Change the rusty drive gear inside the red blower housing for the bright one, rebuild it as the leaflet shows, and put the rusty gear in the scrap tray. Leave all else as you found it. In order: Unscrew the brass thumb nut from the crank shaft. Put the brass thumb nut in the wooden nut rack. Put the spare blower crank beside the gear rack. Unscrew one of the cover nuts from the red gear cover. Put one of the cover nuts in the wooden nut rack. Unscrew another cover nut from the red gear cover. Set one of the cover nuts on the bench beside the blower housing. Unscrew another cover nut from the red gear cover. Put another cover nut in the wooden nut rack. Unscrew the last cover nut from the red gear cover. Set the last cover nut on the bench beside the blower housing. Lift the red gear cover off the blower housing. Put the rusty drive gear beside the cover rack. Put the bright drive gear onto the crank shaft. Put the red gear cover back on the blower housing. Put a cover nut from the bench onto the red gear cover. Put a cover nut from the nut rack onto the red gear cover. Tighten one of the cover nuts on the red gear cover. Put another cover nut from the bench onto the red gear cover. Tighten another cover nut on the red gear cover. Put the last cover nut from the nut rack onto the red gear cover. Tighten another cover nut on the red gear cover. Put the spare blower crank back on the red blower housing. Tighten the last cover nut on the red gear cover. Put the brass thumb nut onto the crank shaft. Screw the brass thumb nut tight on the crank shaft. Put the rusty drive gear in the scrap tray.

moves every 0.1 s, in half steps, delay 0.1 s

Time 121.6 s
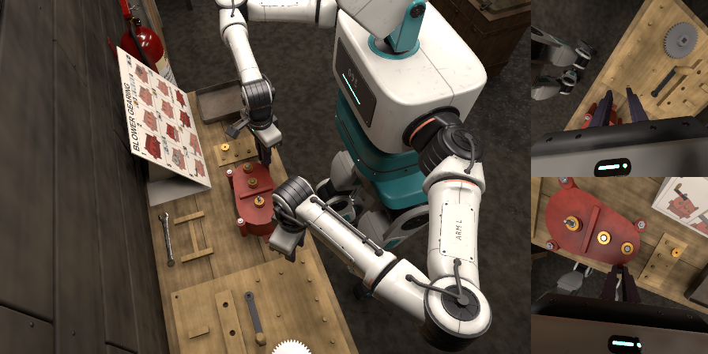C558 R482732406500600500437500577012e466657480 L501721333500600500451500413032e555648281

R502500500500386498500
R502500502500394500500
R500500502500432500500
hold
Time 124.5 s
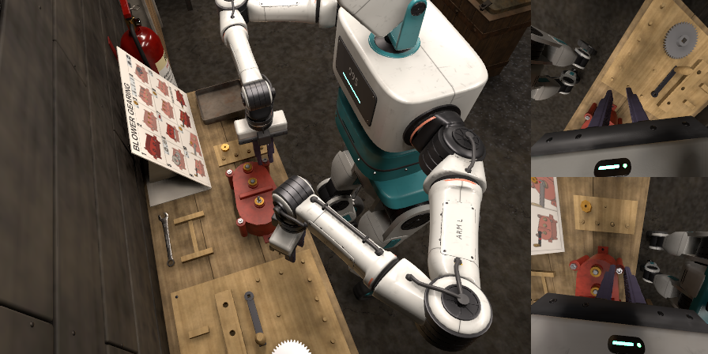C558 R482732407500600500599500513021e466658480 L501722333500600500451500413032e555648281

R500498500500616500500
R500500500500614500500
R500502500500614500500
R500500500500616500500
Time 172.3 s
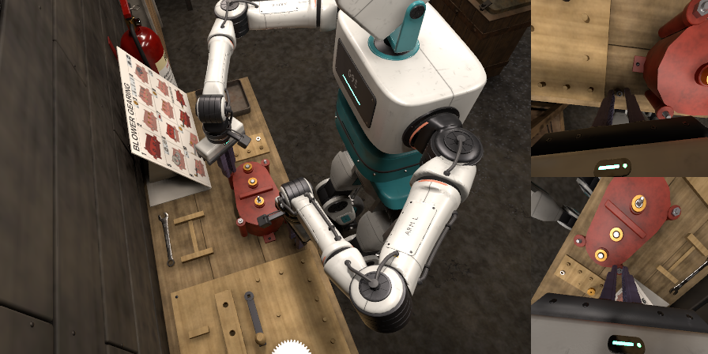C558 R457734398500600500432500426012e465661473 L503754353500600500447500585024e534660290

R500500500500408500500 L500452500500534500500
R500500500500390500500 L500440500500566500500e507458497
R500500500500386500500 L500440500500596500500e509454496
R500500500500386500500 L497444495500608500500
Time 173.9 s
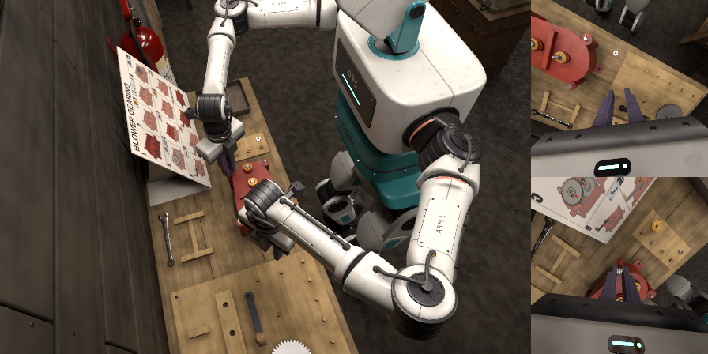C558 R456733399500600499558501582012e465660473 L487724333500600501572501431024e545647285

R502500500500386500500 L475486469498584502500e498496502
R502500500500386498500 L485492483500550500500e498498502
R502500500502386498500
R502500500502386500500 L500500500
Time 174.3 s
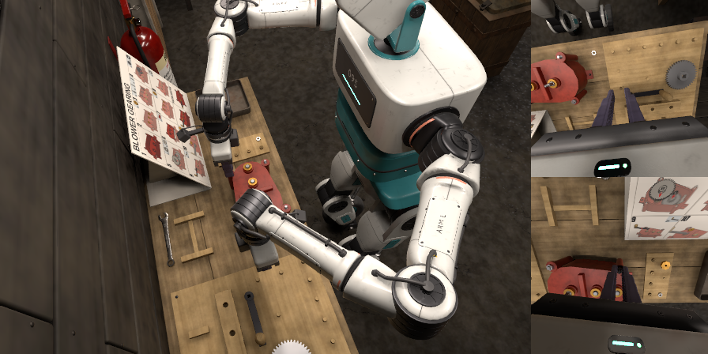C558 R456733399500600500475500597012e465660473 L483722327500600501530501405024e545647285

R502500500500388500500
R502500500500388500500
R502500500500394500500
R502500500500432500500
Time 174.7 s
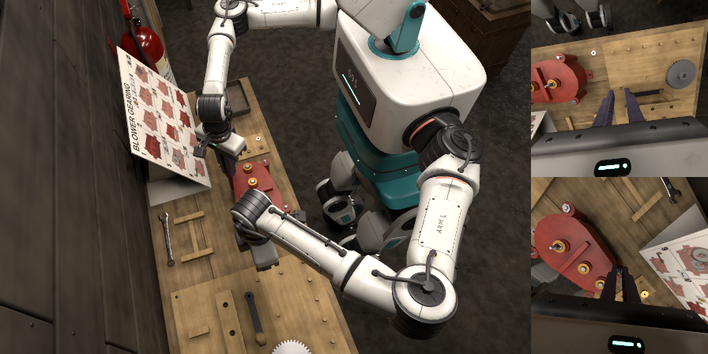C558 R456733398500600500411500546012e465660473 L483722327500600501530500405024e545647285

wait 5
L502500500
hold
hold
hold
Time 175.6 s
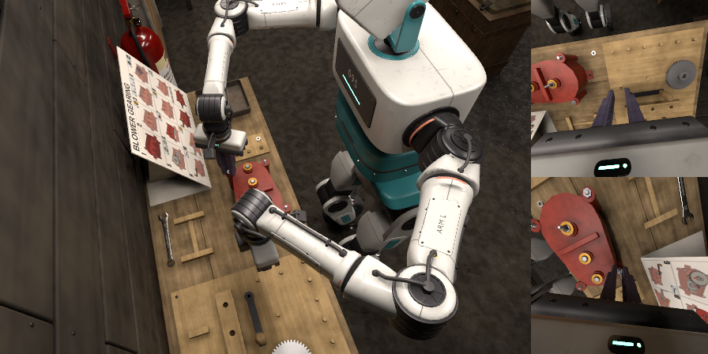C558 R456733398500600499404500527012e465660473 L483722327500600501530500405024e545647285

R502500500502500500515
R502500500502500500509
hold
hold
hold
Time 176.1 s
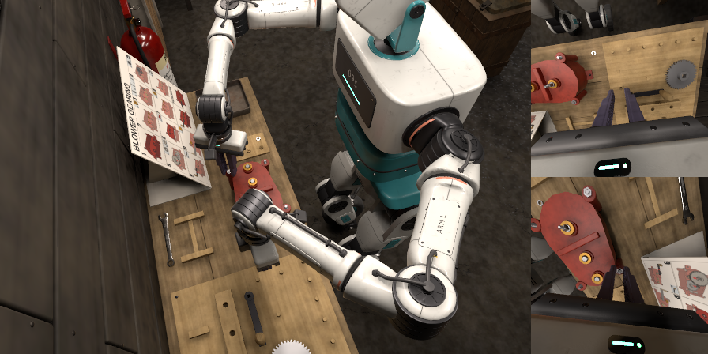C558 R457733398500600500404500527021e465660473 L483722327500600501530500405024e545647285

hold
R498500500500528500500
R498500500498574500500
R500500500498606500500e500494502
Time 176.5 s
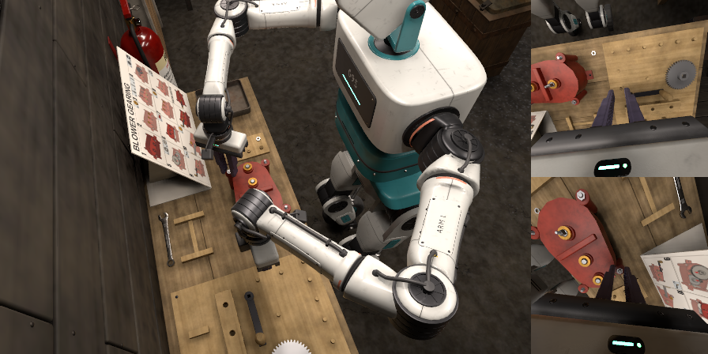C558 R457733398500600500409500542021e465660473 L483722327500600501530500405024e545647285

R500500502500616500500
R500498500500616500500
R500500500500616500500 L500500500
R500500500500618500500
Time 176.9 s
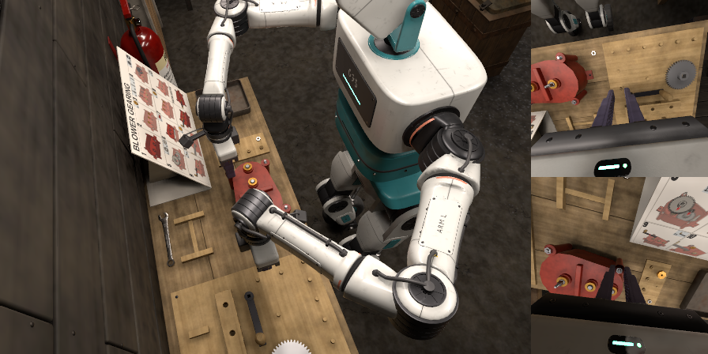C558 R457733399499600500473500596021e465659473 L483722327500600501530500405024e545647285

R500500500498618500500
R500500500498616500500
R500500500500616500500
R500500500500616500500
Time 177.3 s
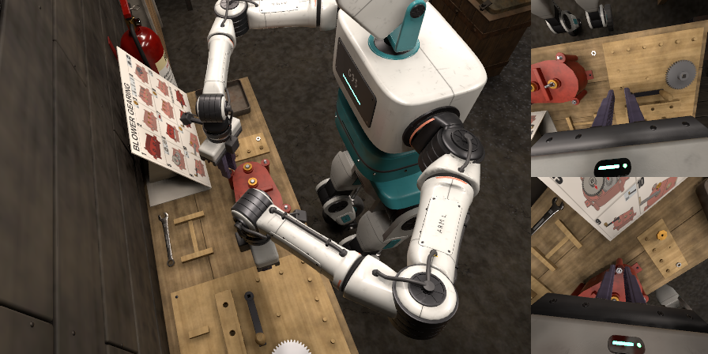C558 R457733399500600500558500582021e465660473 L483721328500600501530500405024e545647285

R500500500500616500500e500494502
R500500500500618500500
R500500500498618500500
R502500500498616500500
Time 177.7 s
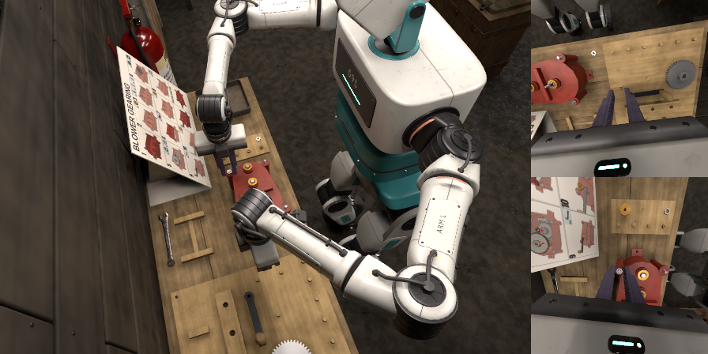C558 R457733399500600500600500507021e465659473 L483721328500600501530500405024e545647285

R500500500500616500500
R500500498500616500500
R500500500500618500500
R500500500500618500500
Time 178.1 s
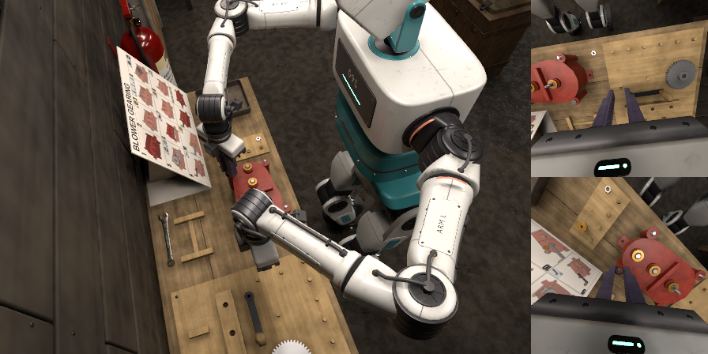C558 R457733398500600500569500427021e465660473 L483721327500600501530500405024e545647285

R500500500500616500500
R500500500500616500500e500492502
R500500500500616500500
R500500500500616500500
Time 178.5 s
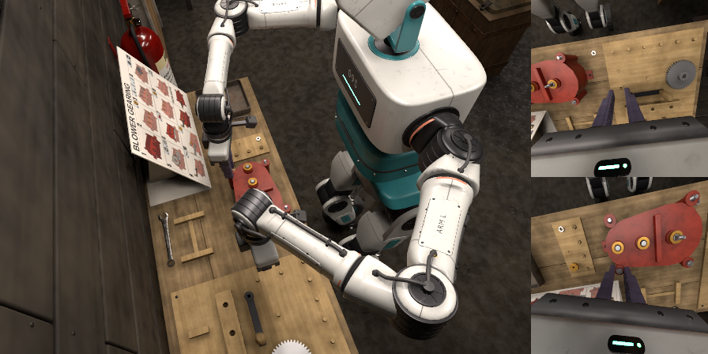C558 R457733399500600500487500401021e465660473 L483722328500600501530500405024e545647285

R500500500500618500500
R500500500500618500500
R500500500500616500500
R500500500500590500500
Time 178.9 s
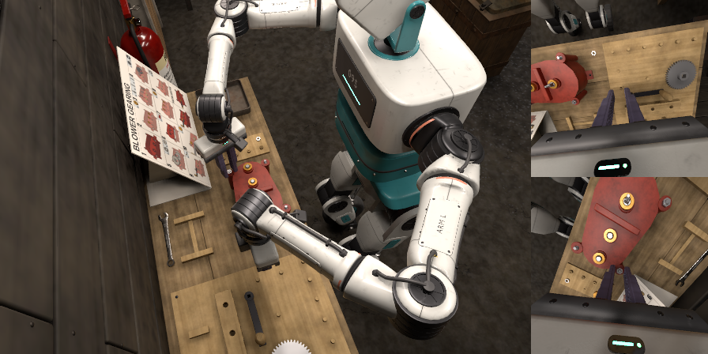C558 R457733399500600500415500448021e465660473 L483721328500600501530500405024e545647285

R500500500500544500500
hold
hold
R500500500500500500479
hold
